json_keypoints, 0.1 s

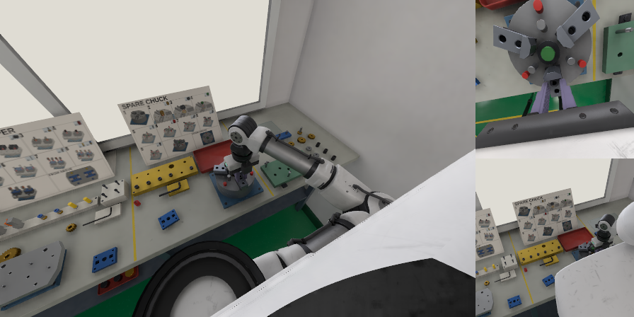R 548 -197 975, 0 1 -100, 2 -100 -1, 21. Base. Head -26 49. Camera 240 -34 1477, 60 -29 -75, -44 -90 0
{"arm": {"points": [547.7, -197.7, 1095.2, 547.3, -176.5, 975.3, 548.1, -217.6, 975.1]}, "base": [0.0, 0.0, 0.000], "head": [-0.450, 0.849]}

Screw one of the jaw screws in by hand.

{"arm": {"points": [548.0, -198.9, 1095.2, 543.9, -178.1, 975.4, 551.8, -218.4, 975.1]}, "base": [0.0, 0.1, 0.000]}
